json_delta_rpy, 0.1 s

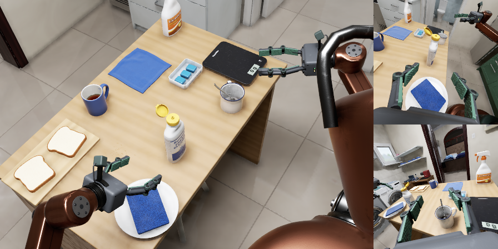R 478 -683 232, 88 45 -15, 45 -89 -3, 80. L 579 -153 208, 1 -82 -57, -100 -1 0, 100. Camera 140 198 1135, 36 -48 -80, -83 -56 -4

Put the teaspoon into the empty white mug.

{"done": true}
